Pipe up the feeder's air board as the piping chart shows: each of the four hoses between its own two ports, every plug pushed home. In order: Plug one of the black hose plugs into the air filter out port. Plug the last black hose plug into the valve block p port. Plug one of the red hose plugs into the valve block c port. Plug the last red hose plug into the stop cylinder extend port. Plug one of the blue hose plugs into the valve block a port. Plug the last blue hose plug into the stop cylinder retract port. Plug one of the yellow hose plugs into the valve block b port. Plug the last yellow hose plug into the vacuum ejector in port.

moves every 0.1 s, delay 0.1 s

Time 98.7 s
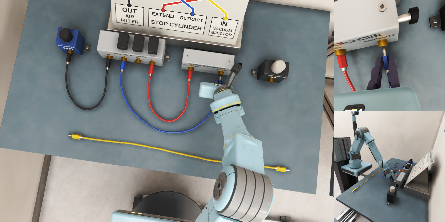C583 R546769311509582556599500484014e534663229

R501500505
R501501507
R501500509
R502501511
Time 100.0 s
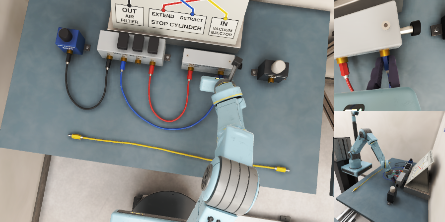C583 R547769315508583555599500485014e531665233

hold
R500500498
hold
hold
R500500497500500500516
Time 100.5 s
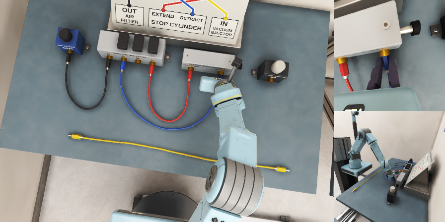C583 R547769315509582556599500484014e531665232

hold
hold
hold
R499497499500498500500
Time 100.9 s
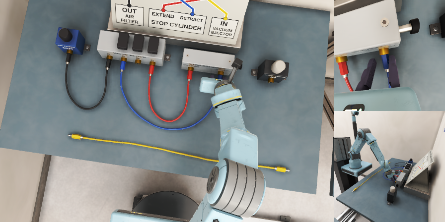C583 R547769314509582556599500484030e532665232

R498490497501495500500
R493484493502491500500
R485481489503488500500
R476483486503485500500
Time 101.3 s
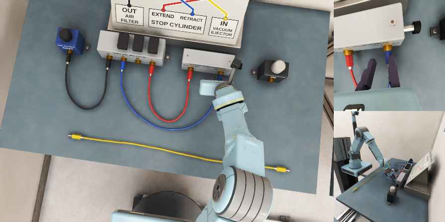C583 R544763311502581559600500496030e536661225

R467488483503483500500
R459493482503482500500
R455497481504482501500
R451499481504481501500
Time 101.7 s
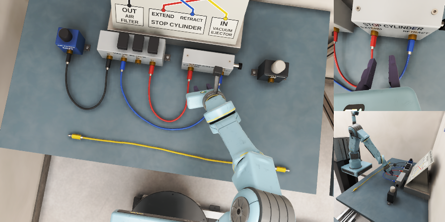C583 R527759304486578561597500523030e545659217

R450500480503482501500
R448501480503482502500
R449501480503482502500
R451501480503483502500
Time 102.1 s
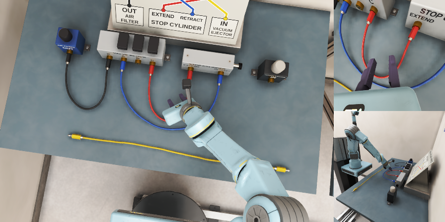C583 R504759295468574559588500548030e551663216

R449501480503483502500
R449501480502483503500
R449501480502483503500
R450502479502484502500
